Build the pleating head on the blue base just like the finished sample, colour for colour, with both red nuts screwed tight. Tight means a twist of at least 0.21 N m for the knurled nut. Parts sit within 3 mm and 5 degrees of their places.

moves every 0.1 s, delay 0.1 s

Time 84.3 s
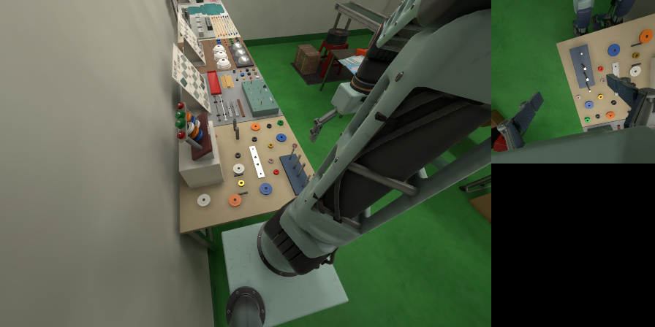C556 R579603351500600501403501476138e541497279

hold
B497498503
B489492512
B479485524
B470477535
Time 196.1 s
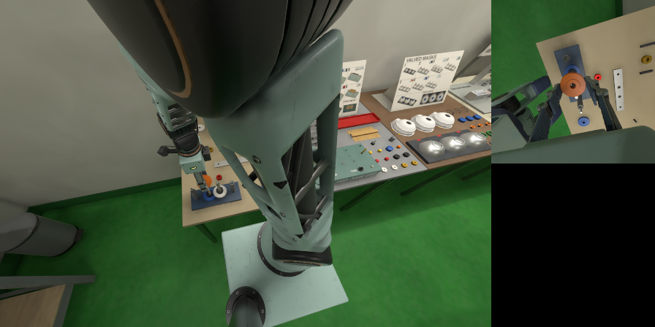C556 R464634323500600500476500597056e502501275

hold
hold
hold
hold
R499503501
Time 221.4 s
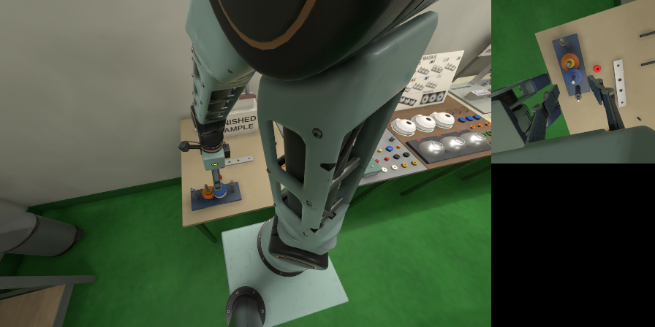C556 R476633326492600498476500597070e514498278

R517499525500502501500
R523499533499504501500
R527499539499507502500
R529499542500511503500
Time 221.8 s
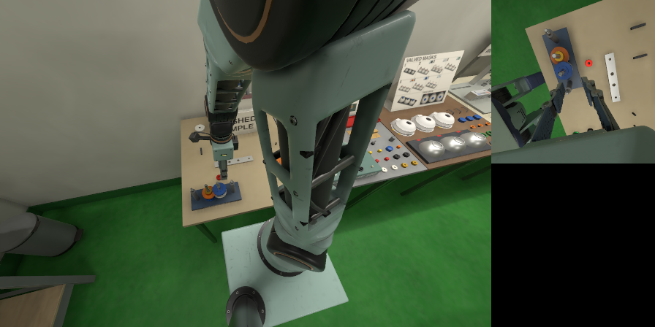C556 R483633336491600497479501598042e512499282

R530499543500513503500
R531499543500513503500
R531499545501513504500
R530498544501513504500
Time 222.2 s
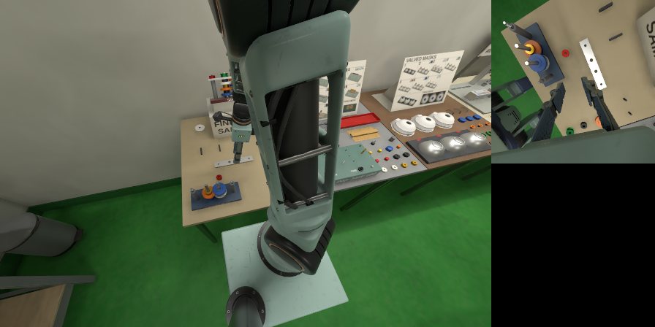C556 R497632355485599498496501600042e509503293

R530498544501514503500
R530499544501514503500
R531499544502514504500
R531499544502514504500
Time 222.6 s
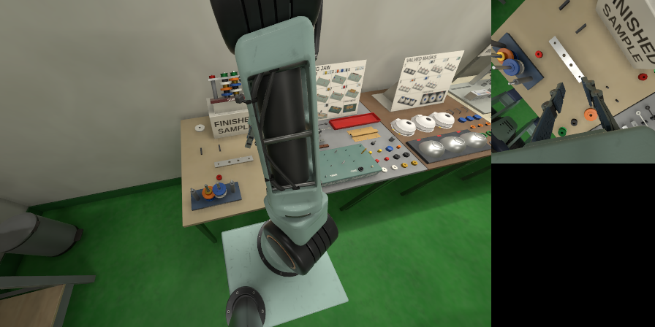C556 R510632375480598502517501599042e509508306

R530498543502514503500
R531499544502514503500
R531499544502513503500e508520529
R531499545503514503500
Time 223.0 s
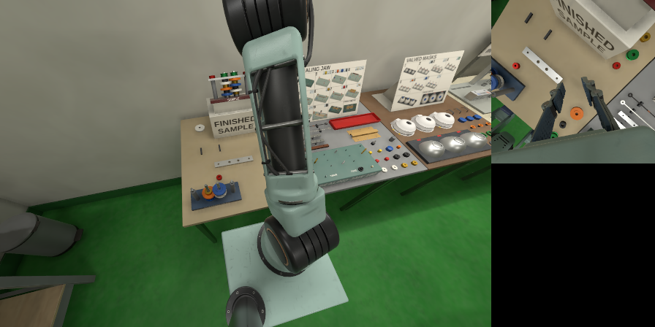C556 R523631394475597509537501593042e512516320

R527501546503514503500
R523504548503514503500
R514509551503514503500
R505514552504514503500
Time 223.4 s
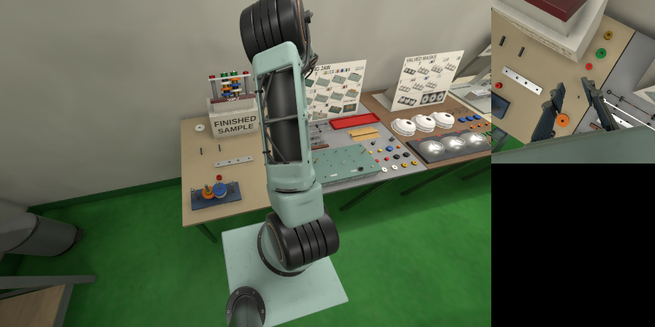C556 R535632415473595516555501583042e517526333

R496518550504514502500
R491520550504514502500
R488521549504514502500
R488521549505513502500
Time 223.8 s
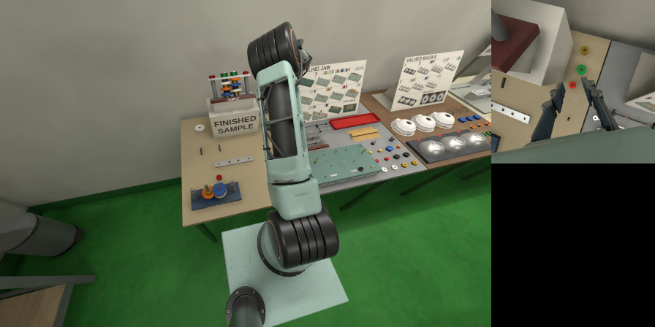C556 R535639437474593525571501570042e520541345

R488520548504511502500
R489520546503508501500
R491519539503505500500
R492516530503503500500
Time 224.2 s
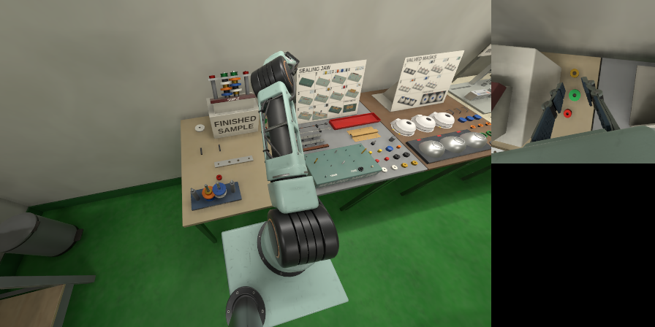C556 R530648457476592532581501558042e523560353

R495513520
R497511511
R499506504
hold
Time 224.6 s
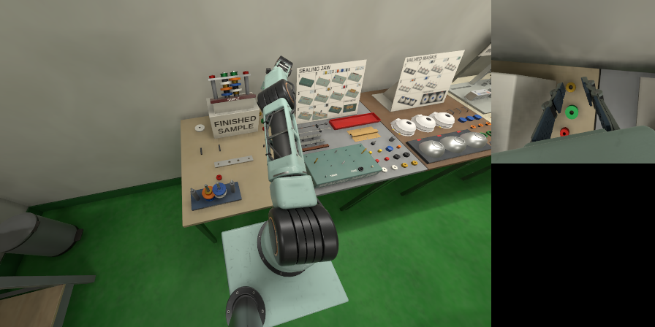C556 R528654466477591534583500556042e528575357

hold
hold
hold
R497505498
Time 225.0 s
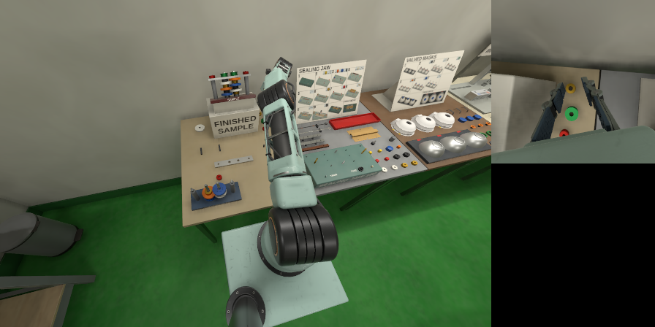C556 R527655466476591535583500556042e527574357

R494512496
R492518495
R493521495
R496520496
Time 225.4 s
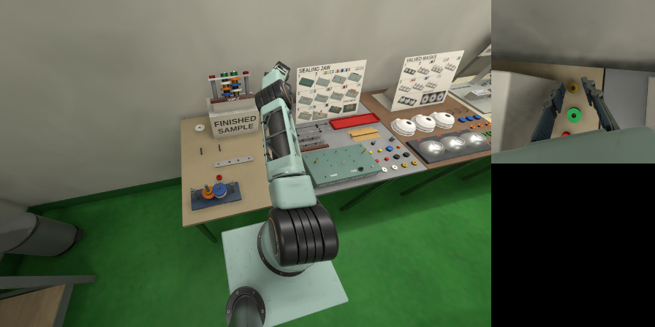C556 R525659465476591535583500556042e525574357

R498518498e497511502
R500513500e499510501
R500509500e499507501
hold
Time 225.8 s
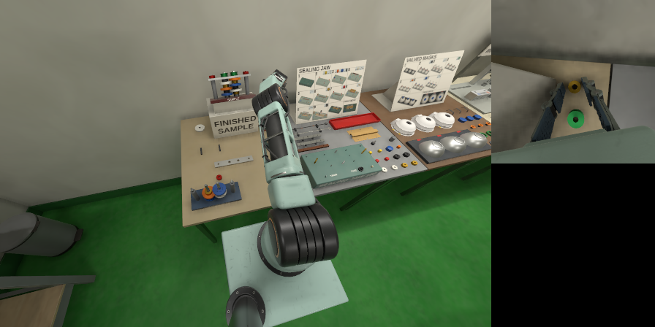C556 R524667464476591535583500556042e523578357

hold
hold
hold
R500500500500500500476
hold
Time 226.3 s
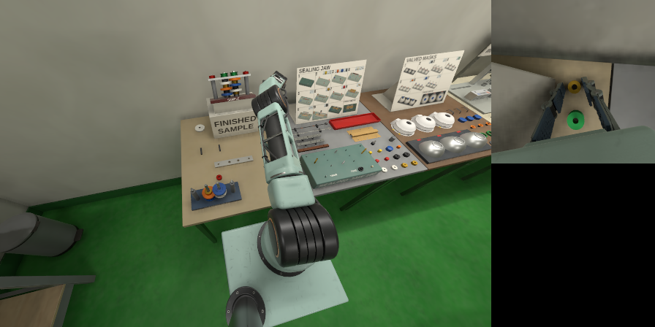C556 R524668464476591535583500556042e523579357

hold
hold
hold
hold
